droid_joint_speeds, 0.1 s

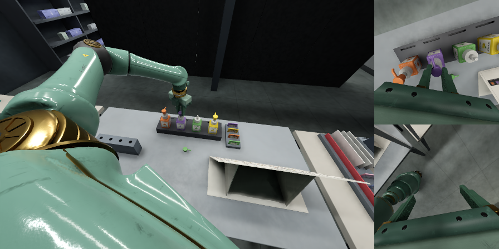R joints 109 13 67 106 23 131 8, 199 -584 439, 0 0 -100, 0 -100 0, 110. L joints 101 60 -121 90 116 -77 51, 472 395 164, 0 -1 -100, 2 -100 1, 24. Torso joints 402. Base. Head 39 49. Camera 105 49 636, 51 42 -75, 63 -77 0

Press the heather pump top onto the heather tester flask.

[0.00, 0.00, 0.00, 0.00, 0.00, 0.00, 0.00, 0.00, 0.00, 0.00, 0.00, 0.00, 0.00, 0.00, 0.00, 1.00, 0.000, 0.000, 0.000, 0.00, 0.00, 0.00]
